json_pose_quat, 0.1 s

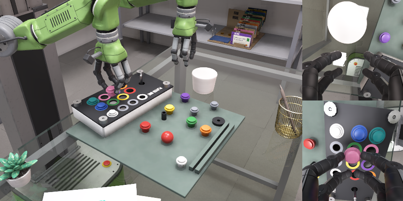R 396 -30 109, 2 4 -100, -100 5 -2, 27, tips 18 -21 146, 18 22 146, -18 9 143, -18 -9 142. L 495 229 119, 0 0 -100, 16 -99 0, 40, tips 19 28 147, 18 -28 147, -18 -28 147, -18 28 147. Base. Camera 912 -600 551, -47 69 -55, 84 55 -2
{"right": {"position": [0.396, -0.030, 0.109], "rotation": [0.019, -0.687, 0.726, 0.006], "gripper": 0.027, "thumb": [0.018, -0.021, 0.146], "index": [0.018, 0.022, 0.146], "middle": [-0.018, 0.009, 0.143], "ring": [-0.018, -0.009, 0.142]}, "left": {"position": [0.495, 0.229, 0.119], "rotation": [0.001, -0.997, -0.079, 0.001], "gripper": 0.040, "thumb": [0.019, 0.028, 0.147], "index": [0.018, -0.028, 0.147], "middle": [-0.018, -0.028, 0.147], "ring": [-0.018, 0.028, 0.147]}, "base": [0.000, 0.000, 0.000]}

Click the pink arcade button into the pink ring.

{"right": {"position": [0.362, -0.017, 0.099], "rotation": [0.015, -0.689, 0.725, 0.011], "gripper": 0.012, "thumb": [0.018, -0.012, 0.143], "index": [0.018, 0.009, 0.142], "middle": [-0.018, 0.009, 0.142]}, "left": {"rotation": [0.001, -0.997, -0.079, 0.000], "middle": [-0.018, -0.027, 0.147]}}
